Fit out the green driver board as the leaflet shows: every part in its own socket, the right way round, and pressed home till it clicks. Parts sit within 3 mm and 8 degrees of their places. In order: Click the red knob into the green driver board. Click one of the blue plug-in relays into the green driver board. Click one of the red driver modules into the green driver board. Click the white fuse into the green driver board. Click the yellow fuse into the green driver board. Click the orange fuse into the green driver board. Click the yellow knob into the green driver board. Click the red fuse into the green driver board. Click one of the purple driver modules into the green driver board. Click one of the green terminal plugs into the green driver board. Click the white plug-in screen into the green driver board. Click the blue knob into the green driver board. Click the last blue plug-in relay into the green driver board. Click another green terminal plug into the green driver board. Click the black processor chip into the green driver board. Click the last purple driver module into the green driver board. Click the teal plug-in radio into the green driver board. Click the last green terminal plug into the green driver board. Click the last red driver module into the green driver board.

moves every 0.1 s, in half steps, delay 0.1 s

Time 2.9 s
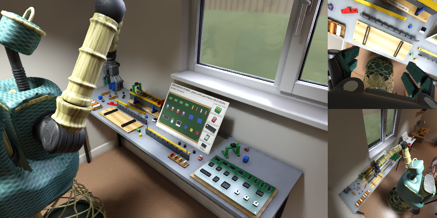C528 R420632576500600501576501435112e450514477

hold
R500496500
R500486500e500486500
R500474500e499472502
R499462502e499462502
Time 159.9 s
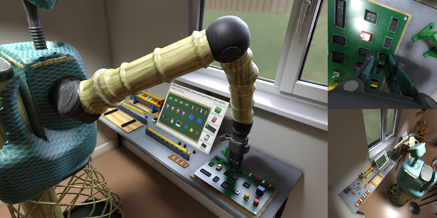C528 R583682450499600499572501569027e539527395

hold
hold
R499498502
hold
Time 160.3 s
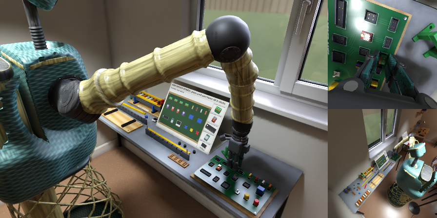C528 R583682450499600499572501569026e539527395

hold
R500476500
R495448504500500500512
R480426520500506500500e471456489
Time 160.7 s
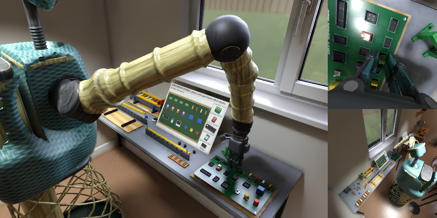C528 R583680450499600499572501569026e539526394

R465420539500514500500
R451436561499522502500
R438460576499528502500
R432480584499530502500
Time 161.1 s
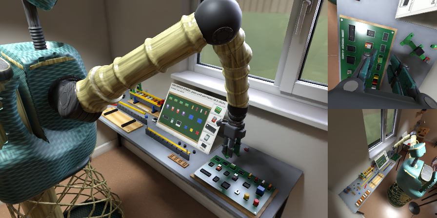C528 R576664458499600500578501562038e532514397

R430490583500530500500e485460595
R428494581500530500500e483464599
R427498583500528500500e482468603
R426498585500528500500e478472605
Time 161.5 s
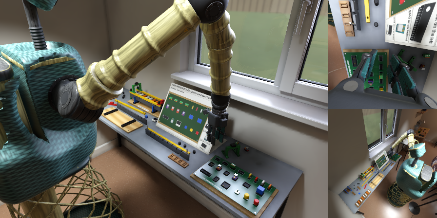C528 R561661476499600499591501542038e528504419

R424500584502528501500
R424500581502526501500
R424500578500526500500
R421500578500524500500
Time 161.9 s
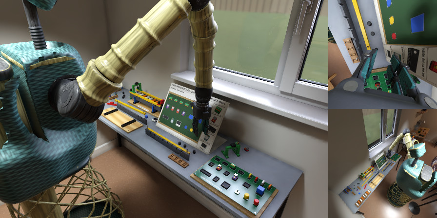C528 R545661494499600499597501523038e522498443

R421500578503524500500
R421502578502524501500
R420502576502524501500
R422502577500524500500
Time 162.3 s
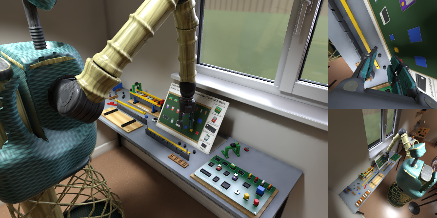C528 R528662511500600499600500504038e510494466

R421502578500524500500
R422502580502524501500
R425502579502526501500
R428500581502528501500
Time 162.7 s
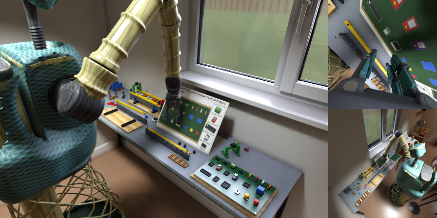C528 R511662528500600499599500486038e496494485

R429500584500530500500
R436500587500532500500e442510559
R441498591502534501500e446514554
R455498589503534500500e449514550
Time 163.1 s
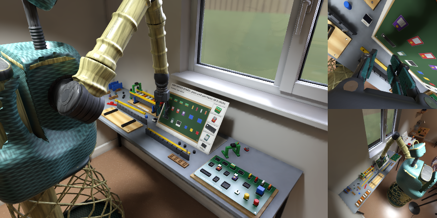C528 R496662547500600499593500463038e482495500

R465498586503536500500
R473506574502532501500
R480516562500526500500
R485528551500522500500
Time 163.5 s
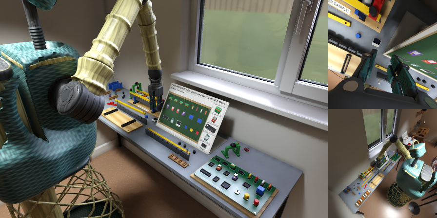C528 R487662565500600500580500441038e471499511

R486540539502518501500
R491552526503512500500
R498558513501506498500
R498550506
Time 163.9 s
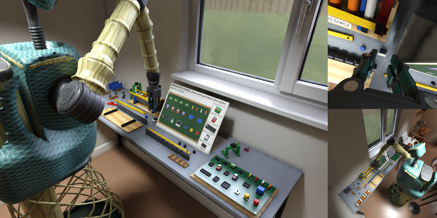C528 R484671574500600500572500430038e467507520

R499538502
R500524497
R500514497
R500506500
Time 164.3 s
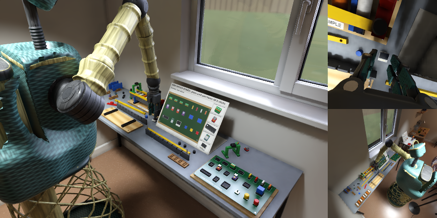C528 R484680575500600500571500429038e468514525

hold
hold
hold
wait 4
R502506497
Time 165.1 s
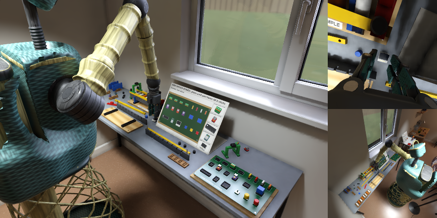C528 R484681575500600500571500429038e468515525

R503514492
R502524494
R501530498
R500528500
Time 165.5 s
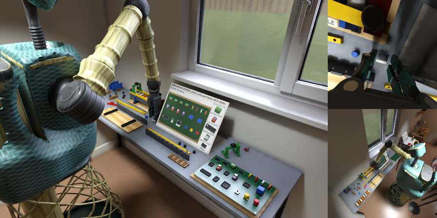C528 R485685574500600500571500430038e469517526

R500520500
R500510500
R498506499
hold
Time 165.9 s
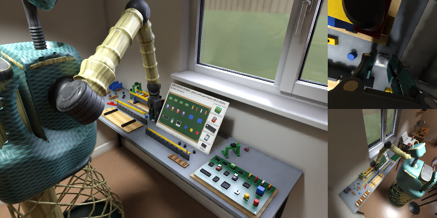C528 R485688574500600500571500430038e469520529

R500500500
R500498500502500501462
hold
R500500500500500500500
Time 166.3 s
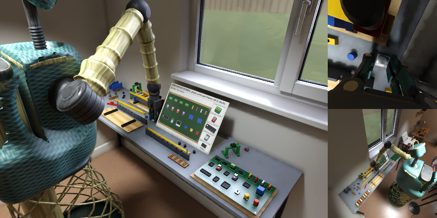C528 R485689574500600501571501429031e470521528

hold
hold
hold
R500490500
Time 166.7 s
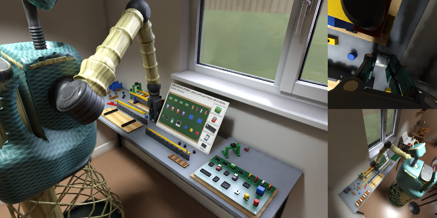C528 R485689574500600501571500430031e470521528

R500480500
R500468500
R500460500
R500456500
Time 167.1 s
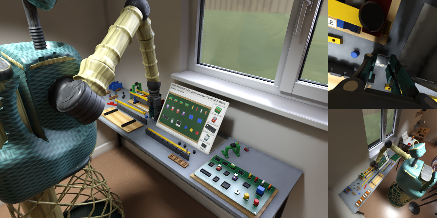C528 R485683574500600501571500430031e469517527

R500454497
R501448496
R502442494
R508444486
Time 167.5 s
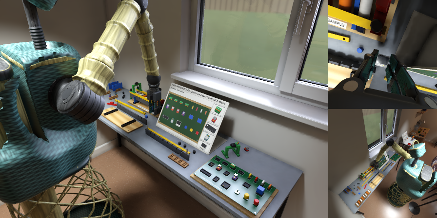C528 R485673573500600501571500429031e468509522

R513452475
R521462461
R527468446
R536474427
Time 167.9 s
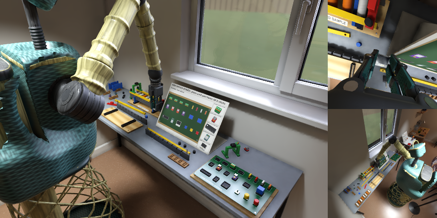C528 R488663566500600501571500430031e468500514

R544482413500498500500
R548488406
R551494403498498499500
R549498405
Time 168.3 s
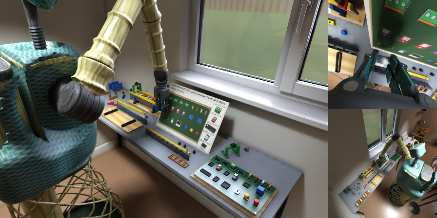C528 R498659547500600502572501430031e476493502

R551498406
R555498407
R557500408
R556500410
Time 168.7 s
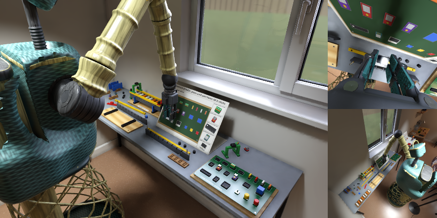C528 R510659527500600501572501431031e486490490

R557500411e547494435
R560500410498502499500e548496434
R562500411e543498437
R564500413498502499500
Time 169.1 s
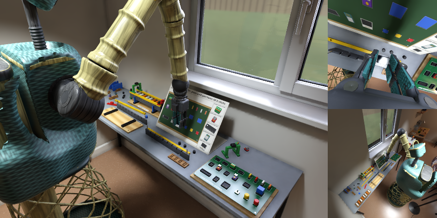C528 R523659507500600501571501430031e497489475

R561500413
R559500412498502499500
R557500411
R557500408500502497500
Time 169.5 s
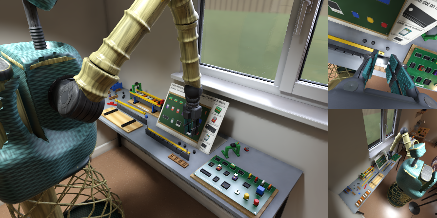C528 R536660487500600501571500429031e507489459

R554502406
R551500406
R551500406498502499500
R549500405
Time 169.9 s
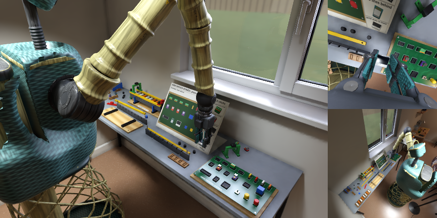C528 R548660466501600501570500429031e513490442

R546500403
R543502400
R543506403500502500500
R541514406
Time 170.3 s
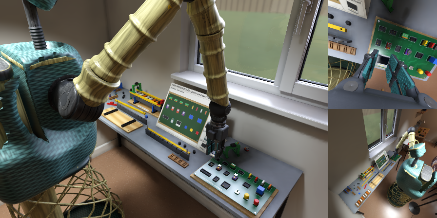C528 R558661445501600501570500428031e517492423

R539526409e519528430
R531538426e525536452
R524548446e530540475
R515550469e534538498
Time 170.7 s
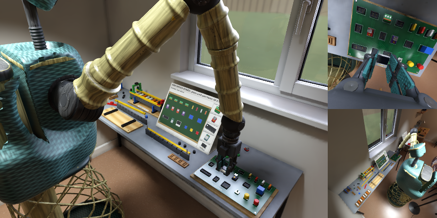C528 R566668427500600502569501428031e522498406

R507546488e532534511
R501536498500502497500e524526515
R499524502
R499512502
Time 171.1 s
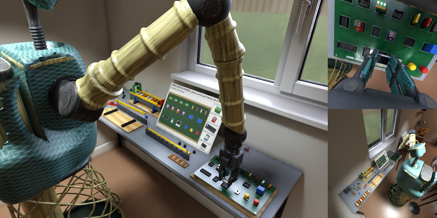C528 R567677424501600501568500427031e528506406

R499506502
hold
hold
hold
hold
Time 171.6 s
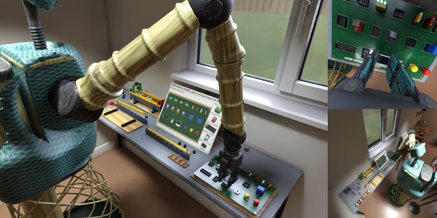C528 R567679424501600501568500427031e529507407

hold
R497498500
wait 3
R499512502
R499522502
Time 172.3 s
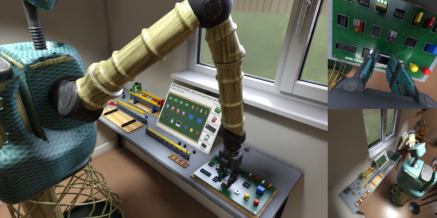C528 R567679424502600501568500427031e529507407

R499518502
R499506502
R496504502
R496506499501500498500
